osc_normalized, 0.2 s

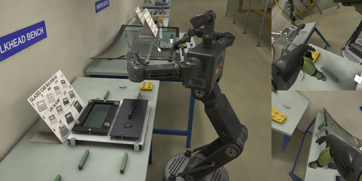R 379 -397 198, 0 0 -100, 98 18 0, 81, tips 15 -1 125, 24 94 126, 7 95 125, -10 40 66, -21 40 59. L 398 114 158, -1 -2 -100, 15 99 -3, 71, tips 15 12 123, 15 -105 124, 6 -44 74, -10 -40 66, -21 -39 59. Base. Camera -417 1529 846, 48 -76 -43, -85 -53 -1

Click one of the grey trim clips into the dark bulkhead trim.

[0.001, -0.003, -0.001, 0.000, 0.000, 0.000, -0.68, 0.000, 0.000, 0.000, 0.000, 0.000, 0.000, 0.000, 0.000, 0.000, 0.000, 0.000, 0.000, 0.000, 0.000, 0.000, 0.085, -0.263, 0.000, -0.012, 0.000, -0.113, -0.49, 0.000, 0.000, 0.000, 0.000, 0.000, 0.000, 0.000, 0.000, 0.000, 0.000, 0.000, 0.000, 0.000, 0.000, 0.000, 0.000, 0.000, 0.000]
